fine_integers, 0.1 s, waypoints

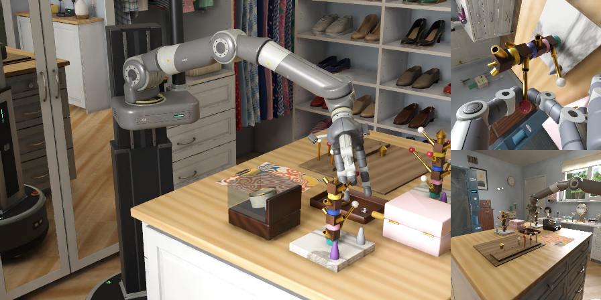R 876 375 190, 75 -23 -62, -48 47 -74, 3, tips 0 -16 175, 30 106 171, 0 11 178, -30 99 175. Base. Camera 2210 -429 823, -89 30 -34, 33 95 -2
87587,37536,19012,-11014,21142,-8093,300,0,-1561,17540,3034,10632,17142,0,1069,17762,-3034,9944,17490,0,0,0

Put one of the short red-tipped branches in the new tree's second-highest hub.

88030,37594,18812,-10709,21517,-8316,0,0,-1055,17292,3034,10826,17045,0,104,17346,-3034,9923,17502,11,0,1
